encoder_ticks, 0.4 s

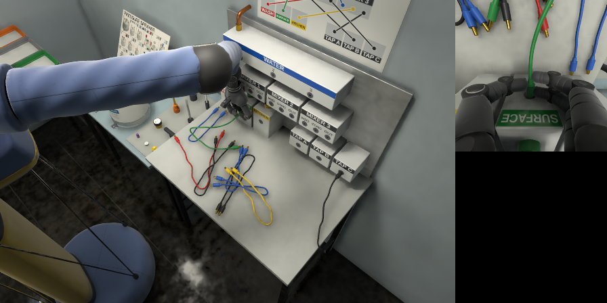R joints 84 25 -120 74 -52 -2 49, 901 -188 879, 13 2 -99, -5 100 1, 7, tips 0 -17 158, 15 9 161, -15 15 160. Torso joints 932. Base. Camera 253 -970 1961, 35 49 -80, 76 -64 -6
3007,2332,682,2893,1458,2020,2603,7,0,-17,158,15,9,161,-15,15,160,932,0,0,2048

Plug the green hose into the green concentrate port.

3010,2338,680,2911,1471,1993,2599,0,0,-8,154,15,2,156,-15,7,157,932,0,0,2048
